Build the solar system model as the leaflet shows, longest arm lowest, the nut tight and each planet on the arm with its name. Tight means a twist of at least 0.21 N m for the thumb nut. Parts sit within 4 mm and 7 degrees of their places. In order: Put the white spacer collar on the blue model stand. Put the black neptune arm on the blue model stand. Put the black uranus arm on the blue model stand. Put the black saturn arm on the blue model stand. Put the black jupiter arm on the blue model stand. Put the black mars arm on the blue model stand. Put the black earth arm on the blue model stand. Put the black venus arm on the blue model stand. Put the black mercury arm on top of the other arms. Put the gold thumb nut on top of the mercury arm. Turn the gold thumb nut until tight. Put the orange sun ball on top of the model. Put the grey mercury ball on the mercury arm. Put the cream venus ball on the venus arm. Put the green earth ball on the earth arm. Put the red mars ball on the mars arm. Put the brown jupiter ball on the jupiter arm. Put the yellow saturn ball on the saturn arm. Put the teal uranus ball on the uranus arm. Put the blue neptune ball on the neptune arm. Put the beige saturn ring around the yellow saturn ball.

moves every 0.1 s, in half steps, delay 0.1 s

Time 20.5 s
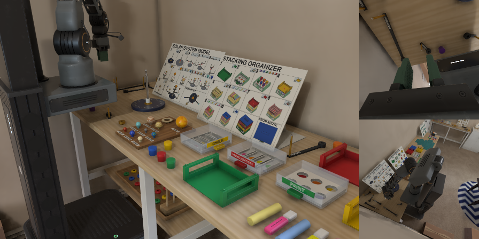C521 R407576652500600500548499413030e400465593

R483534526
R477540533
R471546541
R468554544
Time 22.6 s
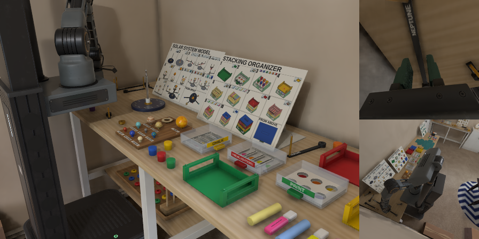C521 R391621675500600500549500413030e393495638

R500526500
R500532500
R501530502
R501522502
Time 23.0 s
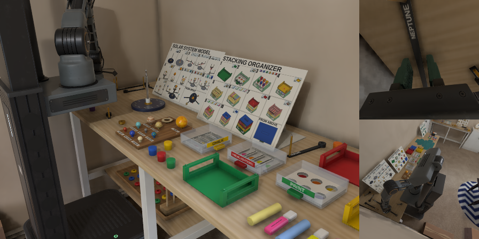C521 R391627675500600500549500413030e393500641

R500512500
hold
hold
R500500500500500500470
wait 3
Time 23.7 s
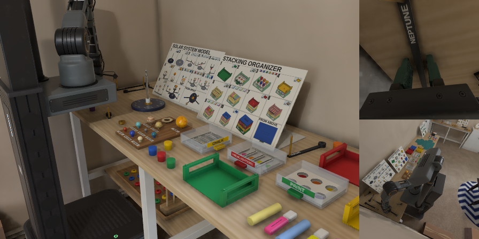C521 R391629675500600500549500413030e393501642

hold
hold
hold
hold
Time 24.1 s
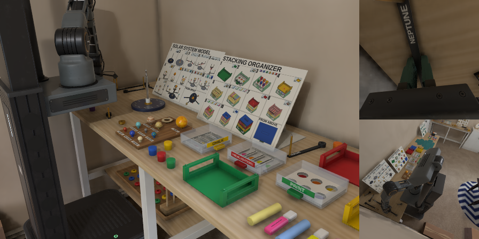C521 R391629675500600500549500413012e393501642

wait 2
R500490500
R502476499
R502460499
R504448499
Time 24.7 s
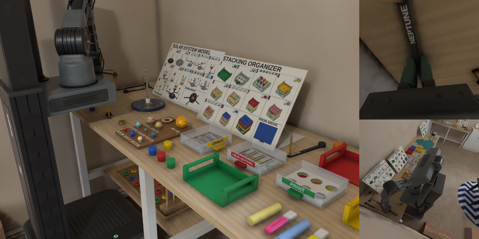C521 R391624675500600500549500413012e393497640

R504434501
R506424500
R511418496498496501500
R520420491498488501500
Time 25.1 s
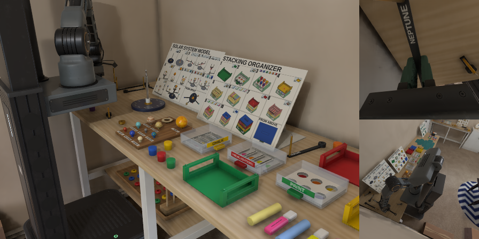C521 R393607675500600500551500414012e395487631

R534430487500478500500
R544444486500472500500
R550454484499468498500
R553456483499466498500
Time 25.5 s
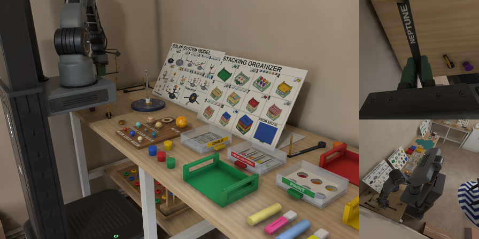C521 R402595672500600500568500427012e399478622

R553456483500464500500
R553458483500464500500
R553458483499464498500
R553458481499466498500
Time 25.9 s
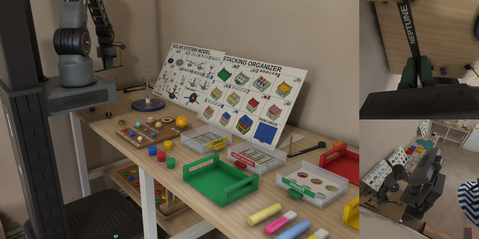C521 R412587669500600501583500444012e404473614

R555458481498466501500
R553460481498464501500
R549466482500464500500
R540476481499466498500
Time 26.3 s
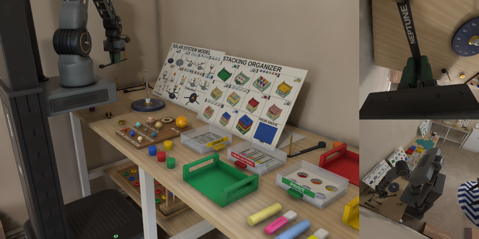C521 R422579665500600500594500467012e407470606

R530486482499464498500
R522494485500464500500
R518498484500464500500
R518500484500466500500
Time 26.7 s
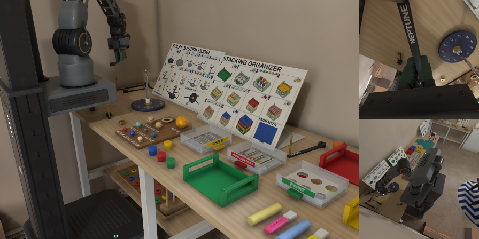C521 R428577660500600500600500495012e408469603

R516500484500466500500
R517500486500466500500
R516500484499464498500
R518500484499464498500
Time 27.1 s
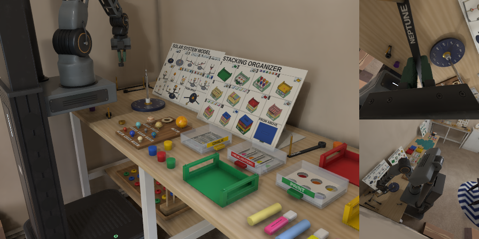C521 R431577658500600500598500517012e409468602

R518500484500466500500
R518500484500466500500
R515500483500466500500
R515500483500464500500
